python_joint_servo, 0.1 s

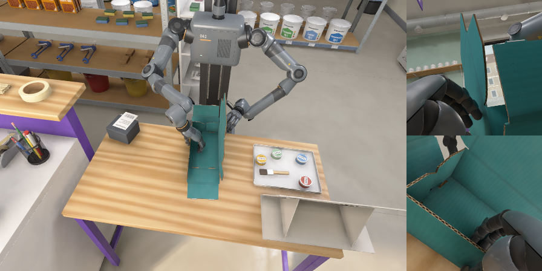R joints 52 29 -44 78 76 -80 -49, 607 -55 827, 2 -18 -98, -7 98 -18, 37, tips 21 36 122, 27 90 125, 6 90 125, -16 88 121. L joints 23 63 -78 108 -84 -61 160, 483 95 851, 76 -49 -44, -57 -14 -81, 25, tips 17 -26 123, 25 -68 124, 6 -67 124, -14 -68 121. Torso joints 612. Base. Camera 1391 77 1752, -68 -6 -73, -13 99 3
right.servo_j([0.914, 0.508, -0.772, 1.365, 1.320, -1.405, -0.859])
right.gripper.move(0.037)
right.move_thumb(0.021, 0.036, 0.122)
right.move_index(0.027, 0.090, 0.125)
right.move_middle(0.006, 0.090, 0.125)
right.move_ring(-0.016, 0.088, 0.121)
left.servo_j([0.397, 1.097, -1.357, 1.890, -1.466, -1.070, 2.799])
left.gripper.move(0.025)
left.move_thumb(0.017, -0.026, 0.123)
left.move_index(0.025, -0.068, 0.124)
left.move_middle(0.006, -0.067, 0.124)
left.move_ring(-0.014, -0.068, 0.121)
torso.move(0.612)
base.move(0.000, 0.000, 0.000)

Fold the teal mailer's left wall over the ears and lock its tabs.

right.servo_j([0.916, 0.501, -0.784, 1.350, 1.312, -1.406, -0.854])
right.gripper.move(0.023)
right.move_thumb(0.023, 0.045, 0.119)
right.move_index(0.027, 0.089, 0.125)
right.move_middle(0.006, 0.087, 0.126)
right.move_ring(-0.016, 0.087, 0.121)
left.servo_j([0.341, 1.176, -1.365, 1.947, -1.514, -1.122, 2.821])
left.gripper.move(0.050)
left.move_thumb(0.017, -0.012, 0.123)
left.move_index(0.027, -0.084, 0.124)
left.move_middle(0.006, -0.082, 0.124)
left.move_ring(-0.015, -0.082, 0.121)
base.move(0.000, 0.000, 0.001)
